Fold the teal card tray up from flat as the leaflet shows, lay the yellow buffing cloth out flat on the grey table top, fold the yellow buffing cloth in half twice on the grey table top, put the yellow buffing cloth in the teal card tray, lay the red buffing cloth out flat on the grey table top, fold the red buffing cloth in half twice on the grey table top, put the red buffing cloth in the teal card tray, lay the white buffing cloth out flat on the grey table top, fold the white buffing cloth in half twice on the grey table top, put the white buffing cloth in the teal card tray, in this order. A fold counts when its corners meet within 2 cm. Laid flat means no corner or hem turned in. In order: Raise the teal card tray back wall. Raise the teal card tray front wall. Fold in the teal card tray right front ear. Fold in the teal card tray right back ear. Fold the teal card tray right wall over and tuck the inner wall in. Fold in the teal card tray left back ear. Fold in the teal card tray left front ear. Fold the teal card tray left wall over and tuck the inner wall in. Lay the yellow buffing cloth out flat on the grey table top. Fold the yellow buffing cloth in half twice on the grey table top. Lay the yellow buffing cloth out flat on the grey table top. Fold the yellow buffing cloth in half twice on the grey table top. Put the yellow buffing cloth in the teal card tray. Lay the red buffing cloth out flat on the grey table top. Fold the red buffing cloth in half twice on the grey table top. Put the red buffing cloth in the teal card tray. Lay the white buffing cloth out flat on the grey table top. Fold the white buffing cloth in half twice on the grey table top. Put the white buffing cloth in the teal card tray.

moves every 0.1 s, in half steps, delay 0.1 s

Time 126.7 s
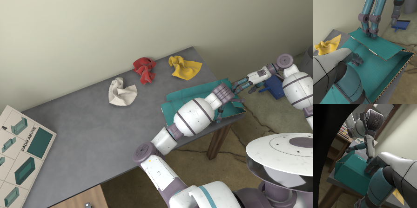C559 R605799450460591489413459474093t521501653i530615654m506615654e686782365 L566806423497597474496474404119t521521648i530363650m506358650e477776346

Rm499497501 Lm500499500
L500506500496500500500m500501500
Lm499502500
L498510500496502500500m499503501
L496512500498506500500m499504501
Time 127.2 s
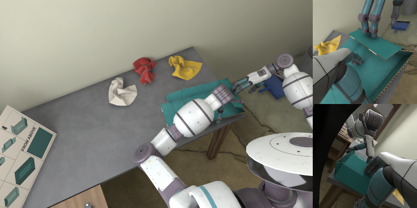C559 R606799450460591489413458474093t521501653i530615654m506615655e686782365 L566807423497597475495475403119t521521648i530363650m506357649e476777345

L492514497498508500500m500505502
L490516497496512498500m500506502
L488516497494512497500m500507502
Rm500498500 L488516497494514497500t498498500m500508502
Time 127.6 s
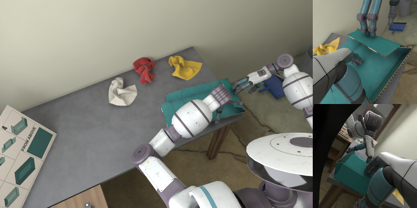C559 R606799450460591489413458474093t521501653i530615654m505614655e686782365 L565807423496597477488477404119t524523648i530363650m506358649e473776344

L488516499494514499500m500508503
L488516499494514499500t496497501m500509503
L488518499494514499500t495496501m501510503
L486518499492516499500t494495501m501510503
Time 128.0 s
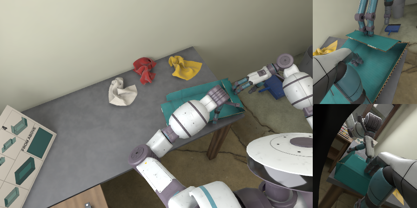C559 R606799450460591489413458474093t521501653i530615654m506614654e686782365 L563807423495598478480478404119t525524647i530363650m505359649e471776343

L486518499492516499500t493494502
L486518501492516499500t492494502m502510504
Rm500499501 L488518501492516499500t491494502
L488518501492516499500t491493502m502510504
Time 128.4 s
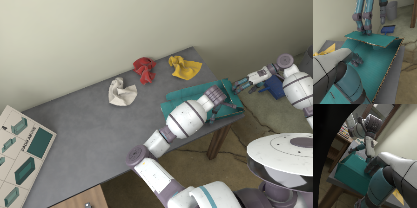C559 R606799450460591489413458474093t521501653i530615654m506614654e686782365 L561807424493598480472479407119t525523647i530363650m505362650e469775342

L488518499490514499500m502509503
L490518499490512499500t491493501
Lm502508502
Rm500502500 L494520497
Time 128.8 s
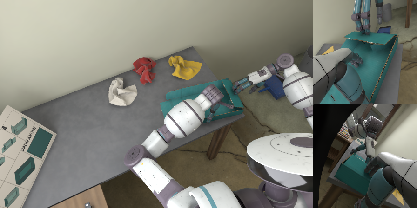C559 R606799450460591489413458474092t521501653i530615654m506612655e686782365 L560807424492598481465479409119t521519648i530363650m505364651e467774342

Lm503507502
Rm500503501 Lm503506502
Rm500504501 Lt496499500
Rm500505501 Lt497500500m502505502
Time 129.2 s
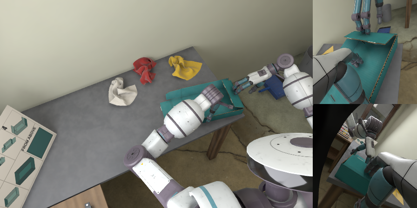C559 R606799450460591489413458474092t521501653i530615654m506612654e686782365 L560807424492598481465479409119t519517648i530363650m506365651e467774341

Lt497501500m502504502
Rm499506501 L496516500486504503500
L498512502479504504500t498501500
Rm499507501 L499508506471506507500m502503502
L499508508463506512500t498500500
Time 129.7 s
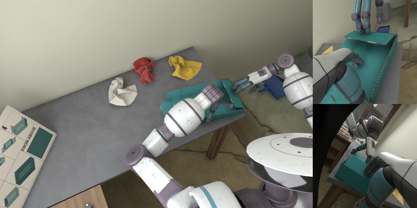C559 R606799450460591490413458475092t521501653i530615654m506613654e686782365 L560807424490597476465475410119t520521648i530363650m506365651e469772345

Rm500507501 L499510510458508514500t498499500
Rm500507501 L495516508461512512500t499498500m501502502
L492520503469520509500t501499500
L486524501477530508500t502500500m500499502
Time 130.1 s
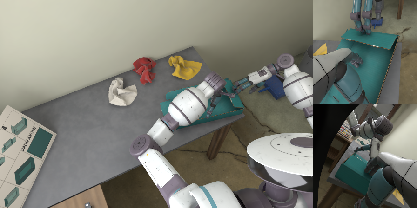C559 R606799450460591490413458475093t521501653i530615654m506615655e686782365 L560804427483591462463458417119t519520648i530363650m507366651e474767353

L482526502481536506500t502501500i501501500m501498501
L481524504483538504500t502501500m500496501
L483522504483538504500i503503501m500494500
L483520506485536507500i503504502m499492500
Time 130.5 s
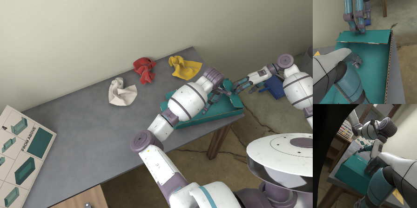C559 R606799450460591490413458475093t521501653i530615654m506615655e686782365 L557803429473589464446455429119t521521648i528360648m507369652e475764356

L485518507485536507500i504505503m499490499
L487518509487538507500i504506503m499488498
L489520511489538505500i504506503m499487498
L489520513489538505500i504507502m499486497
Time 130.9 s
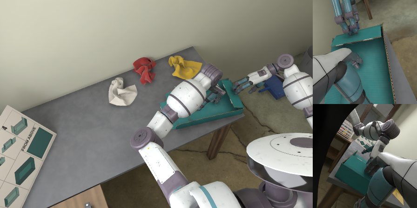C559 R606799450460591490413459475094t521501653i530615654m506616655e686782365 L554803431464588470430453446119t521521648i529361649m506370652e475760358

Rm499503500 L491520513491538505500i503506502m499484497
L492518515493536505500m499483496
L492518515493536505500i500501500m499481496
Rm500502500 L490518517493536505500i499500500m499479495
